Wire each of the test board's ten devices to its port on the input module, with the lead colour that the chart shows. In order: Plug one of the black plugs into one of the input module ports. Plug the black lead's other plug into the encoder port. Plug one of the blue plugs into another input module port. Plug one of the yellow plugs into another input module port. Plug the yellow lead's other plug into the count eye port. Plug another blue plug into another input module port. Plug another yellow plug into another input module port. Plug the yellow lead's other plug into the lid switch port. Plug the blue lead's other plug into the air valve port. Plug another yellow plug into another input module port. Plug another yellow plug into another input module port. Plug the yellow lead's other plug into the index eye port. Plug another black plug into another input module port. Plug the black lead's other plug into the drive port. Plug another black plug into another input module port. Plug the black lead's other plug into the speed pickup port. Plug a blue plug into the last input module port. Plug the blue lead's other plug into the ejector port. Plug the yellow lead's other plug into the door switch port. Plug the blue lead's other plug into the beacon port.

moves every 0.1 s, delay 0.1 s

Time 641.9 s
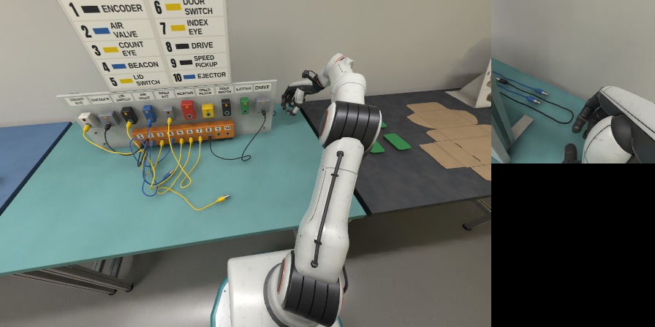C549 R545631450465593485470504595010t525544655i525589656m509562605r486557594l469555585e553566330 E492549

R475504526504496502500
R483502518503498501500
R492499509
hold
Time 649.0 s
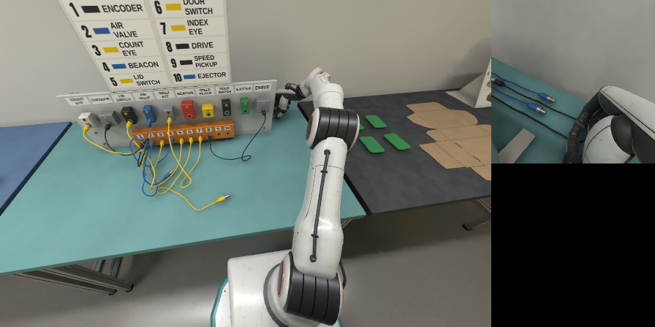C549 R534644458464592488469500595000t525557655i526575657m510564589r486560580l469560573e550570335 E492549

Rr500502499
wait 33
R504500501501502500500
R509500503501504500500
R515499505500506500500
R519499507500508500500
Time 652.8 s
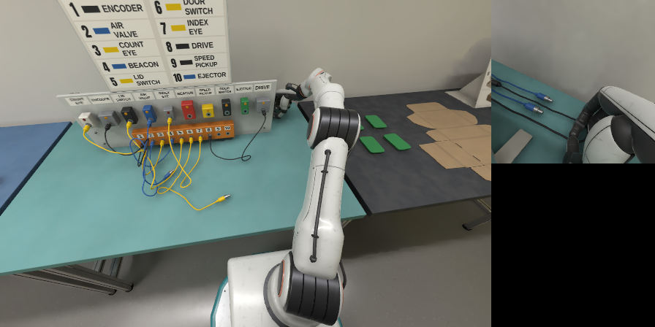C549 R537644459463593490473499596000t525557655i526575657m510564589r486561580l469560573e551570334 E492549

R520499508500508500500
R519499508500508500500
R519499508500509500500
R520499507501509499500
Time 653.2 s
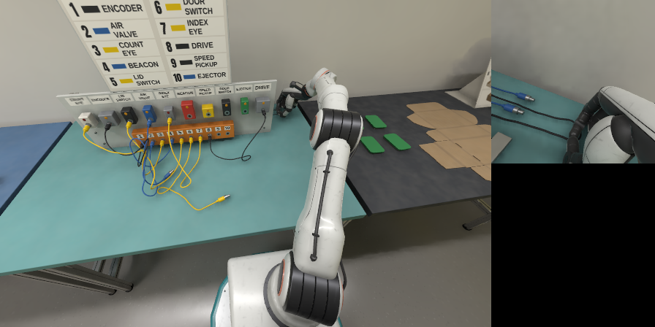C549 R545644463462592494485500599000t524557655i526575657m510564589r486561580l469560573e553572335 E492549

R519499507501508499500
R518499508500508499500
R518499508500508500500t500506497i501493496
R519499508501508500500t500504498i501495497
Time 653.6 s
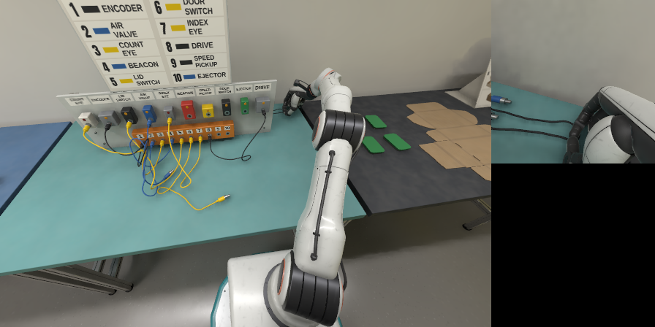C549 R554644467462592499498501600000t524557655i526575657m510564589r486561580l469560573e555573335 E492549

R520499508501508499500i501496498m500499503r500500502l501499502
R519499508500508499500m500499504r500499503
R518499506500507500500m500499504r500499503l501498503
R518499502501507500500r500499502
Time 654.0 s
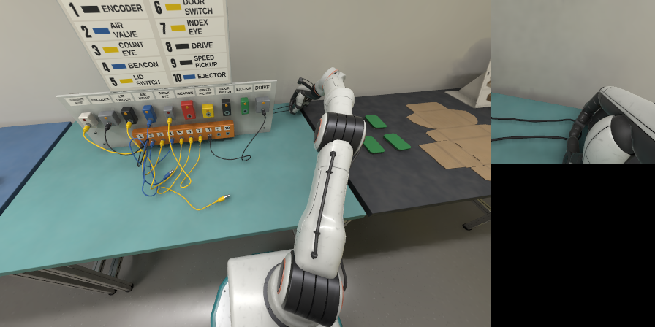C549 R563640472462592503510501599000t525557655i527575658m510563592r486560582l469559574e558572337 E492549

R516499493501505500500i501495497m500500502
R513499485
R509499481
R505499479500499499500
